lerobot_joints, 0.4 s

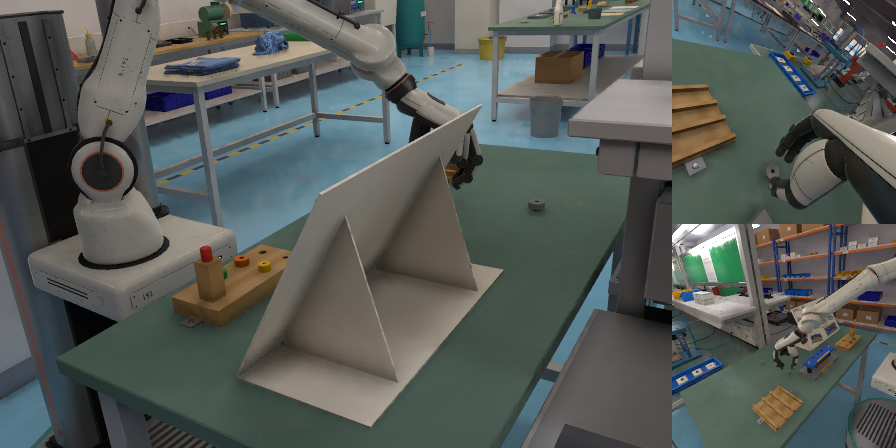R joints -48 17 104 -33 31 29, 508 463 53, 0 -2 -100, 87 50 -1, 37, tips 21 37 176, 33 96 178, 9 95 178, -14 57 94, -30 56 84. Torso joints 375. Base. Camera 1080 -645 465, -57 73 -37, 81 59 -7
{"j1.pos": -48.0, "j2.pos": 16.8, "j3.pos": 103.9, "j4.pos": -33.2, "j5.pos": 30.9, "j6.pos": 29.5, "grip.pos": 27, "thumb_x.pos": 21.4, "thumb_y.pos": 37.4, "thumb_z.pos": 176.5, "index_x.pos": 33.3, "index_y.pos": 95.7, "index_z.pos": 177.5, "middle_x.pos": 8.7, "middle_y.pos": 95.5, "middle_z.pos": 177.8, "ring_x.pos": -14.1, "ring_y.pos": 57.2, "ring_z.pos": 93.7, "little_x.pos": -30.3, "little_y.pos": 55.6, "little_z.pos": 84.4, "t1.pos": 375.0, "forward.pos": 0.0, "left.pos": 0.0, "turn_left.pos": 0.0}

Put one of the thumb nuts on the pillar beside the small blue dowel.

{"j1.pos": -47.8, "j2.pos": 16.9, "j3.pos": 105.2, "j4.pos": -33.9, "j5.pos": 28.2, "j6.pos": 31.6, "grip.pos": 28, "thumb_x.pos": 21.5, "thumb_y.pos": 36.9, "thumb_z.pos": 176.6, "index_x.pos": 33.3, "index_y.pos": 96.0, "index_z.pos": 177.6, "middle_x.pos": 8.7, "middle_y.pos": 95.7, "middle_z.pos": 177.9, "ring_x.pos": -13.9, "ring_y.pos": 57.2, "ring_z.pos": 93.0, "little_x.pos": -30.0, "little_y.pos": 55.7, "little_z.pos": 84.4, "t1.pos": 375.0, "forward.pos": 0.0, "left.pos": -0.1, "turn_left.pos": 0.0}
